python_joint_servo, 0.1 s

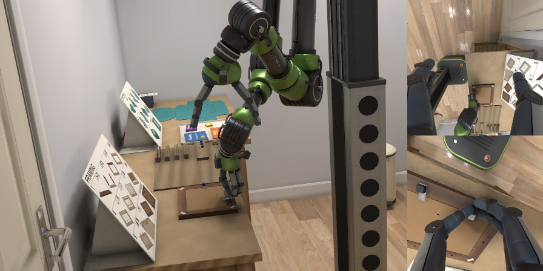R joints -60 15 54 -32 -93 -55, 330 101 838, -3 -1 -100, -49 87 1, 3, tips 0 -12 145, 12 7 145, -12 11 146. L joints 54 6 129 37 -108 137, 358 497 1192, 2 2 -100, 99 -14 2, 126, tips 0 75 145, 12 -74 147, -12 -74 147. Torso joints 828. Base. Camera 447 1669 1502, -3 -96 -28, -99 6 -11
right.servo_j([-1.046, 0.267, 0.946, -0.563, -1.622, -0.956])
right.gripper.move(0.003)
right.move_thumb(0.000, -0.012, 0.145)
right.move_index(0.012, 0.007, 0.145)
right.move_middle(-0.012, 0.011, 0.146)
left.servo_j([0.947, 0.101, 2.251, 0.646, -1.879, 2.399])
left.gripper.move(0.126)
left.move_thumb(0.000, 0.075, 0.145)
left.move_index(0.012, -0.074, 0.147)
left.move_middle(-0.012, -0.074, 0.147)
torso.move(0.828)
base.move(0.000, 0.000, 0.000)

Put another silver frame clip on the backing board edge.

right.servo_j([-1.047, 0.270, 0.937, -0.563, -1.616, -0.952])
right.gripper.move(0.000)
right.move_thumb(0.000, -0.009, 0.144)
right.move_middle(-0.012, 0.007, 0.144)
